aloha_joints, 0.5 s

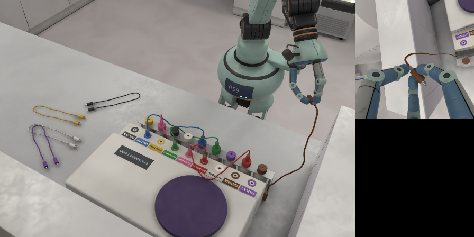R joints -29 21 60 8 53 164, 593 359 437, 50 45 -74, -55 -50 -67, 14, tips 0 -19 147, 13 5 147, -12 3 148. Torso joints 298. Base. Camera 1360 392 1027, -62 -35 -70, -50 86 1
[-0.509, 0.369, 1.040, 0.139, 0.927, 2.856, 0.10, 0.000, -0.019, 0.147, 0.013, 0.005, 0.147, -0.012, 0.003, 0.148, 0.298, 0.000, 0.000, 0.000]

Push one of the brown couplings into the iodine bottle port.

[-0.510, 0.370, 1.008, 0.136, 0.947, 2.860, 0.00, 0.000, -0.019, 0.147, 0.003, 0.003, 0.143, -0.001, 0.002, 0.144, 0.298, 0.000, 0.000, 0.000]
